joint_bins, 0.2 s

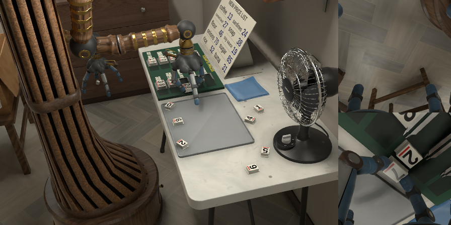R joints 67 -25 -54 110 -17 -95 -3, 450 -174 783, 1 4 -100, 97 -24 0, 30, tips 0 -25 178, 132 0 169, 0 25 178, -139 0 161. L joints -1 -30 23 89 13 -62 65, 198 419 567, 0 0 -100, 0 -100 0, 195, tips 0 110 179, 110 0 179, 0 -110 179, -110 0 179. Torso joints 507. Base. Camera -242 -1572 1774, 31 75 -58, 90 -44 -8

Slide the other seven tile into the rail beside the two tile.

129 128 127 126 127 130 130 20 128 128 128 128 128 128 128 128 128 128 128 128 128 128 128 128 128 128 128 255 128 128 128 128 128 128 128 128 128 128 128 128 128 128 128 128
